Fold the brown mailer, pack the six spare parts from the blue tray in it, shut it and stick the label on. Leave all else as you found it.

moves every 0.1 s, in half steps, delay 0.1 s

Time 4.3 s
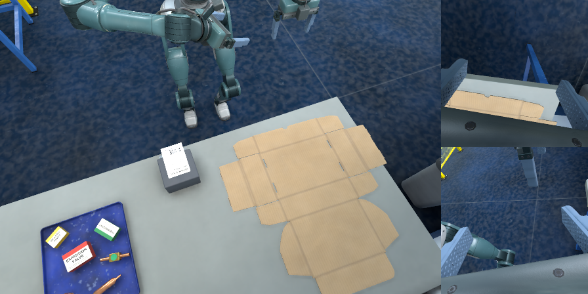C565 R509632413573539556551523417110e400619410 L555657431500600499597500526109e598615492

R536422461616548507500
R530426444623544509500
R523436427629540509500
R516450413635534509500e490524501
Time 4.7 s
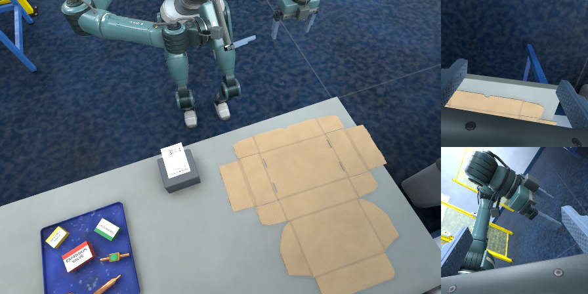C565 R516616404590498543524585453110e398624410 L555657431500600499597500526109e598615492

R508468401641530507500e492524501
R504488389645528506500e490526501
R507518393628532507500e496524499
R515542411594538512500
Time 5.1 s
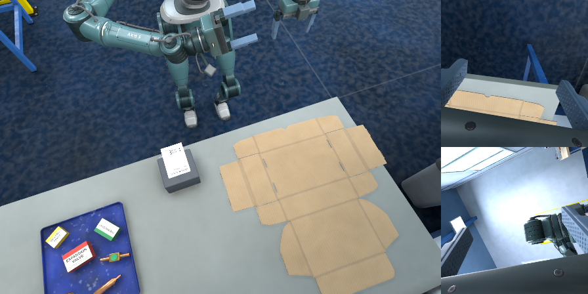C565 R518611382597476506519587545110e397628410 L555657431500600499597500526109e598614493

R518558431563540520500
R512564446548540524500
R503572457544538526500
R495576464544538526500
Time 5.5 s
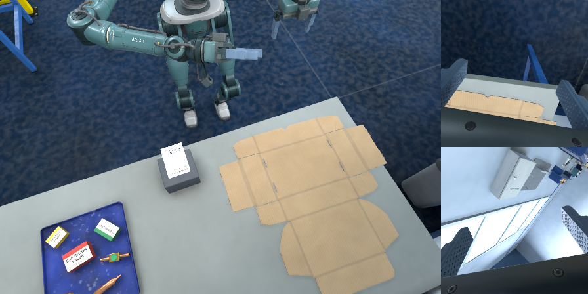C565 R521623368595495471526562574110e398631410 L555657431500600499597500526109e598615492

R486578471542536526500
R476570470536536528500e510504499
R461552464529538531500e508494498
R449530460521538533500e506484498
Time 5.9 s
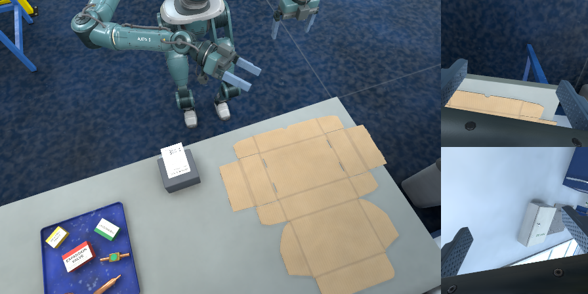C565 R517638362583524449537545581110e400633410 L555657431500600499597500526109e598614493

R442520462520536536500e506478498
R438510470519532534500e508474498
R435516481519528534500e508482499
R436512491519526534500e510480499
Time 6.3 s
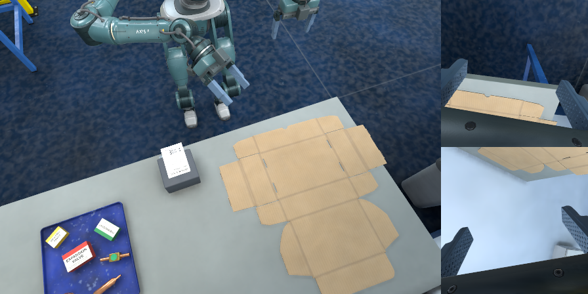C565 R504642355560549437546543577110e401629409 L555657431500600499597500526109e598614492

R435512500523524532500e508482499
R428524506530526528500
R415554509545538521500
R399588512559552513500e486508502
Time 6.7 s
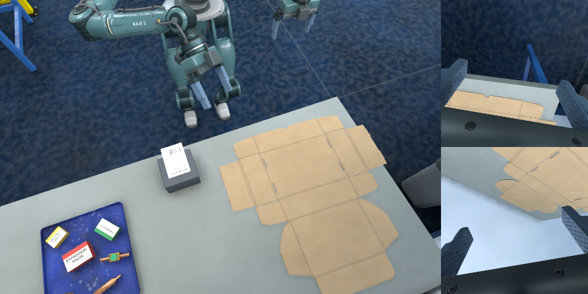C565 R490647355535572440552538576110e401626409 L556657431500600499597500526109e598615492

R399600518564560504500e480514502
R407594524559560502500e476514504
R419578528549556503500e478510503
R430566531544550505500e482510504
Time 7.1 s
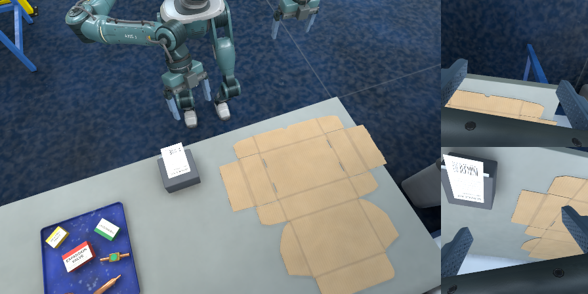C565 R470666359513594467580510559110e396629410 L555657431500600499597500526109e598614493

R442548529537542505500
R450538527532536507500
R459530524527530506500
R469522521520524504500
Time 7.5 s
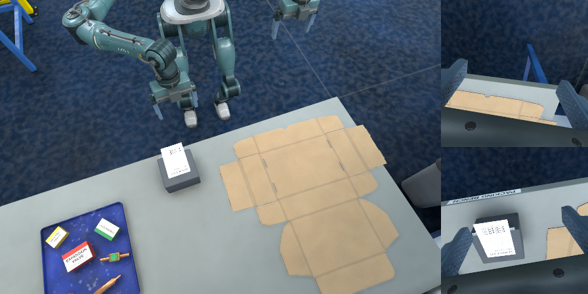C565 R459675365504599488593501536110e394631411 L555657431500600499597500526109e598614493

R478516516516518503500
R484510509509510503500e494496502
R493504504504504501500
hold
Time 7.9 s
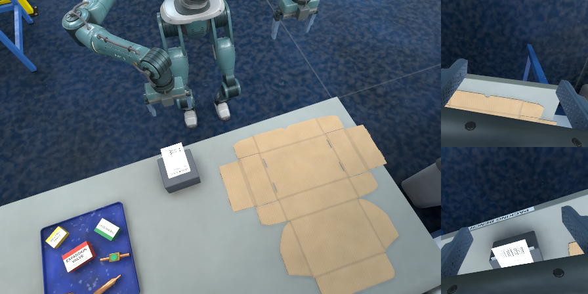C565 R453679368500600500597500522110e392631411 L555657431500600499597500526109e598615492

hold
hold
L489514474500500500465
L476528447500502500500
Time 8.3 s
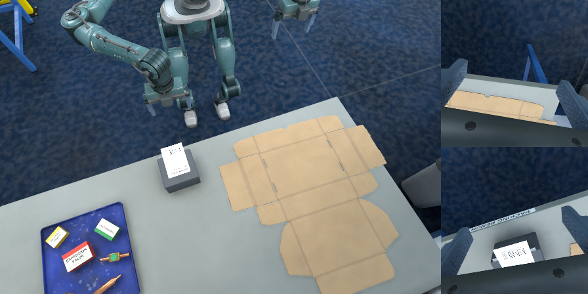C565 R453679369500600500597500522110e392631411 L555657431500600499597500526109e598615492

L466540421
L459548406500502500500
L457552398500502500500e450510409
L456552397500502500500e441514410
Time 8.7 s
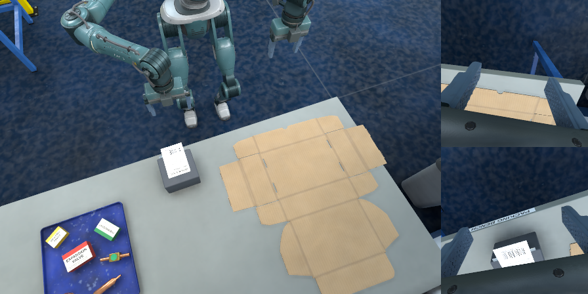C565 R453679368500600500597500522110e392631411 L547667411500600500597500524075e589616473

L457552398498502501500e437516417
L458550404498504501500
L466540421
L475530441
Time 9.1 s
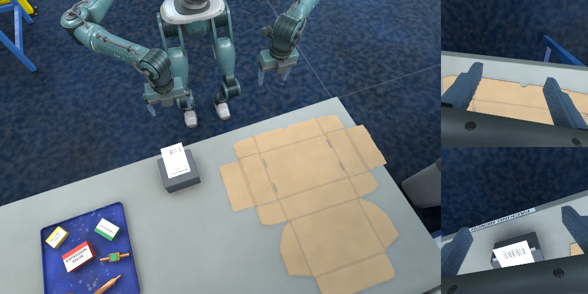C565 R453679368500600500597500522110e392631411 L538677391500600501597500522074e575620457

L488516468
hold
hold
L500500500
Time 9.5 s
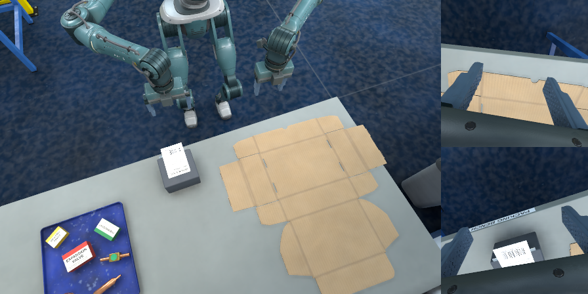C565 R454679369500600500597500522110e392631411 L536679388500600500597500522074e572622454

hold
B503503501
B509508502
B515513503
R504502499501500502500 B521519503
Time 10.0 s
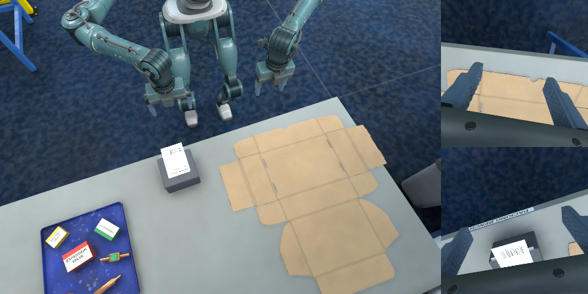C565 R455679368501600500597499523110e394631410 L538679387500600500597500523074e574622453

B527524504
B532528506
B535531507
B538534507
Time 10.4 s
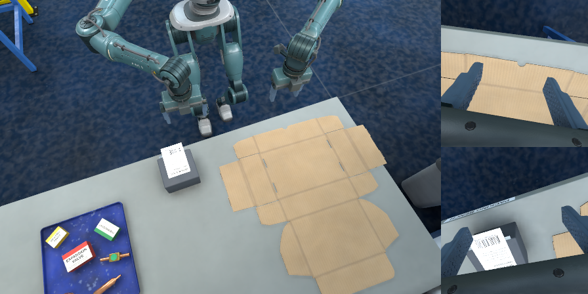C565 R469679360500600500597500524110e408631401 L552679380500600500597500524074e586622447

B541537507
B542538508
B543538508
B542537508
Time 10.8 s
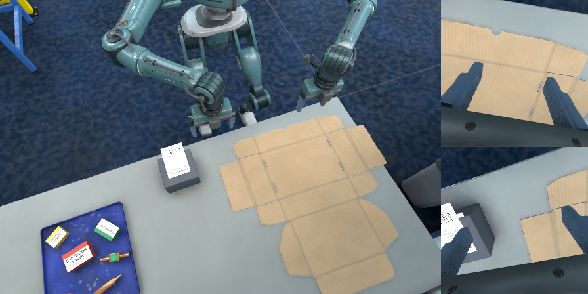C565 R495679346500600500596500526110e435631384 L577679368500600500597500526074e612622435

B540535507
B537533507
B534530506
B529527505
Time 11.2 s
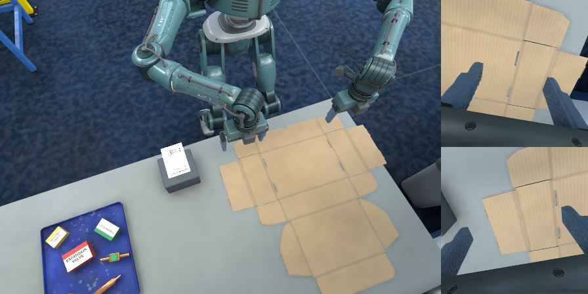C565 R514679335500600500596500528110e451631375 L596679359500600500596500528074e627622428

B524522504
B519517504
B513511503
B507506501
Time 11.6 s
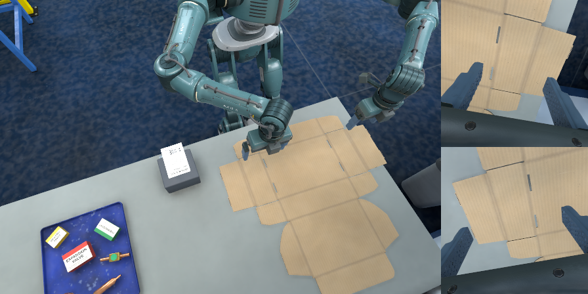C565 R530679328500600500596500529110e467631366 L611679353500600500596500529074e642622422

hold
hold
hold
hold
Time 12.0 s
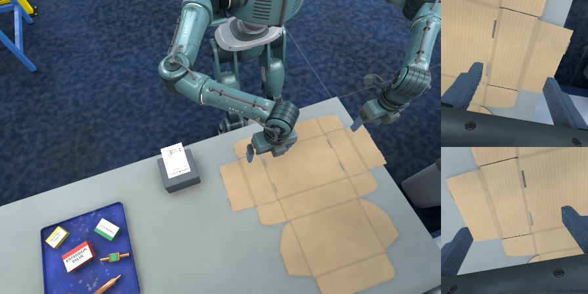C565 R531679327500600500596500529110e467631365 L612679352500600500596500529074e643622421

R502504499500496500465 L501504497500504500500
R510518493500472500500 L503518491500528500500
R521534487500448500500 L505534482500554500500
R526544483500436500500 L507544475500566500500
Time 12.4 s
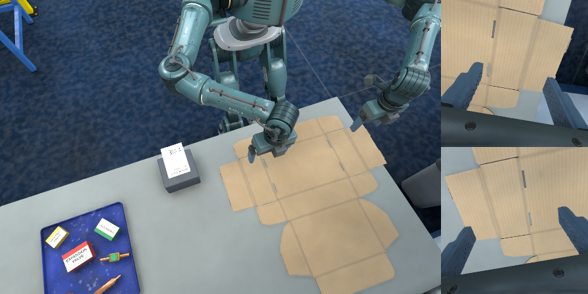C565 R532681326500600500591500542094e470633365 L612681351500600500599500516074e642624420

R526546483500432500500 L507546475500568500500
R526546483500432500500 L505544477500568500500
R526546483500432500500 L507544477500570500500e477518482
R525544481499432498500 L507544475498570501500
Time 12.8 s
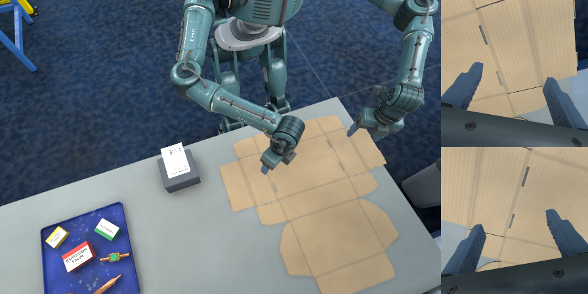C565 R537690323500600500565500576075e475636364 L614690346500600500596500474074e639629417

R525544481499432498500 L507544475498568501500
R526542483500432500500e537510503 L505544477500568500500
R525542486498432501500e537512503 L506542479500570500500
R521540487497432499500e532512502 L506540481500570500500
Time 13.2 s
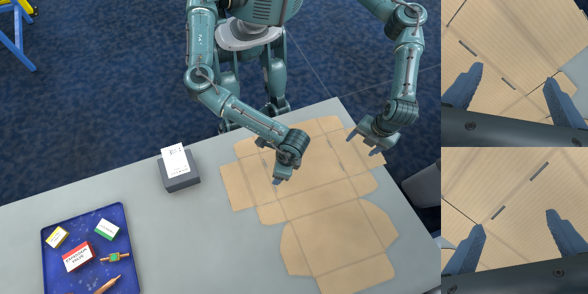C565 R543700319500600501516500599075e485640364 L615700341500600500567500426074e631635413

R519542488500434500500 L505540482498566501500
R518552486500450500500 L503554482500550500500
R518566490500470500500 L505566484500530500500
R510564493499486498500 L503566491500514500500
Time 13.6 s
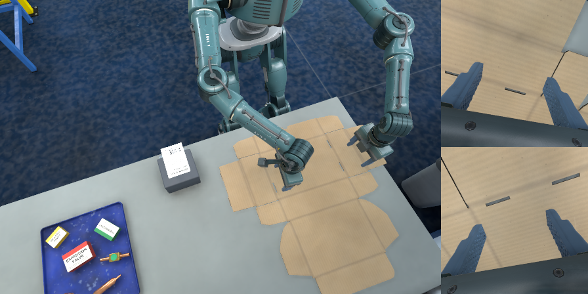C565 R547711316500600500475500597075e494645366 L616710337500600501532501405074e623642410

R503550497 L501552496
R500528500 L499528498
hold
L500516500
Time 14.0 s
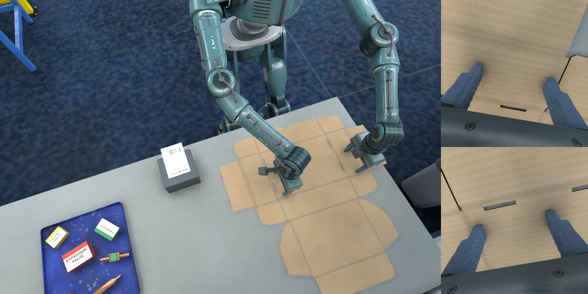C565 R548717315501600499471501596074e497648367 L616717336500600499529499404074e620645409

hold
hold
R499516509 L499514509
R498514520501500502500 L498512520
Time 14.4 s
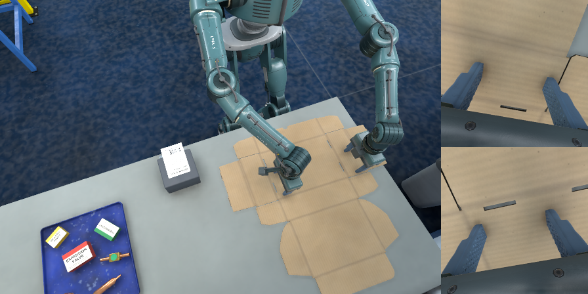C565 R548717316500600500471500596074e496648367 L616717336500600499528499404074e621645409

R495514537 L494512540502498499500
R494514552500498500500 L491512557e573490537
R491514564e442504496 L489512571503496501500e575486543
R490514573502496499500e442500498 L489512581e572488548
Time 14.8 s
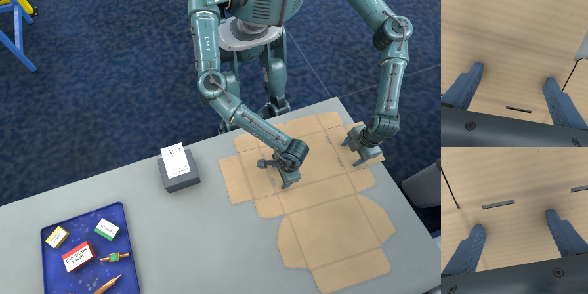C565 R547717325500600500470500595074e487648366 L615717346500600499530499405074e634642416

R489514577500496500500 L487512588503496501500e567490550
R487514578 L488512588502496499500
R489514569500498500500 L488512580502496499500
R491514562503496501500 L491512568
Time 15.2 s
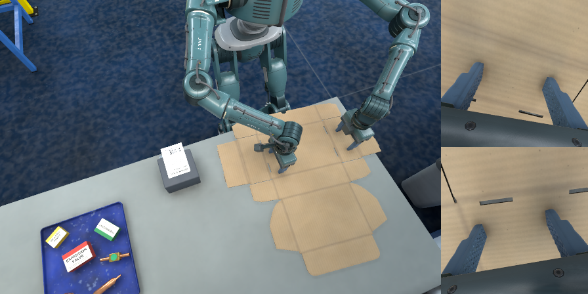C565 R546717339500600499468501595074e478648366 L613717362500600499532499405074e647640426

R492514547 L493512551503498501500
R493514532 L495512535
R495514518 L497512522502498499500
hold
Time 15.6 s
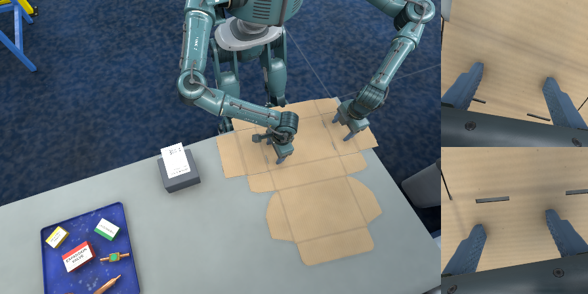C565 R545717345500600500467500594074e475648367 L611717368500600499533499406074e650639429

hold
hold
L503484495503502501500
L504462480503508501500
L507468449500516500500
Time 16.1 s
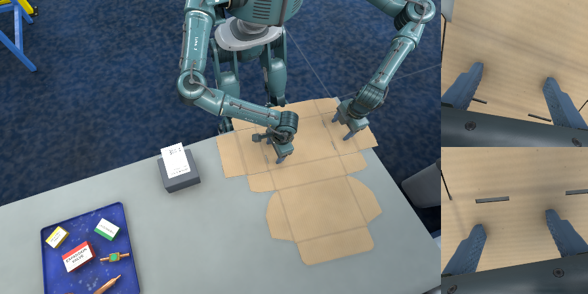C565 R545717345500600500467500594074e475648367 L612715368500600500532500405074e650638429

L508500434500522500500
L505530452500516500500e467510469
L502542480e480516483
L501530497
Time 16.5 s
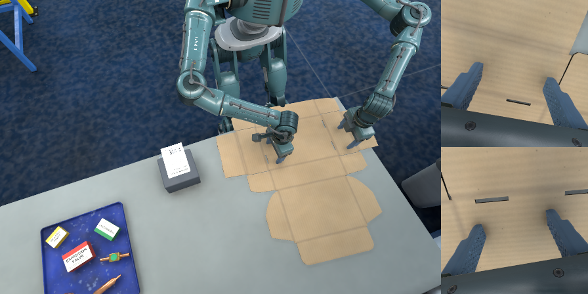C565 R545717345500600500467500594075e475648367 L613716358500600501520501402074e644640423

hold
hold
R499514504500498500500 L500512506502498499500
R499514504500494500500 L500512513502494499500
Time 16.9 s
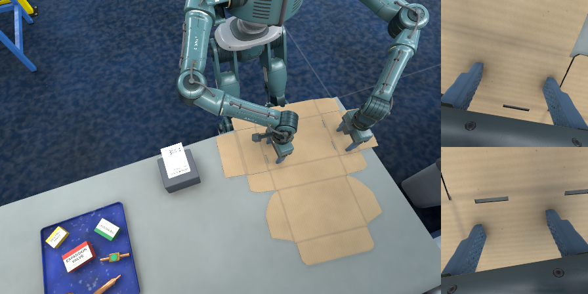C565 R545717345500600500467500594075e475648367 L613717358500600499520499402074e644640423

R501514502500490500500 L497512524503490501500
R500514500500488500500 L496512533503488501500
R500514500500486500500 L495512537502486499500
R502514499500484500500 L495512537502484499500
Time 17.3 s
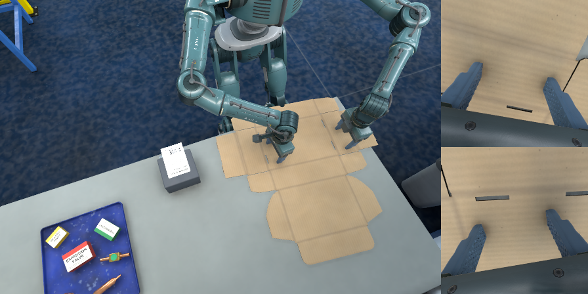C565 R545717345500600500461500592075e475648367 L612717361500600499527499404074e647640426

R502514499500488500500 L495512531502488499500
R499514498500492500500 L495512523503492501500
L498512513
hold
